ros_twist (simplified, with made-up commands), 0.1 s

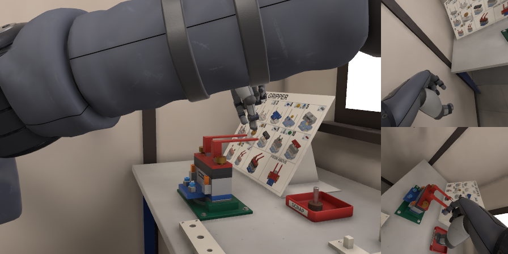R 530 -236 222, 17 -12 -98, 71 70 4, 32, tips 15 15 124, 15 79 125, 7 43 74, -10 40 66, -21 40 60. L 510 341 173, 0 0 -100, -100 9 0, 24, tips 15 -20 124, 15 -74 126, 6 -43 74, -10 -40 66, -22 -39 59. Base. Camera -73 -542 308, 79 60 -15, 60 -80 0

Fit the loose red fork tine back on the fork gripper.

finished: true
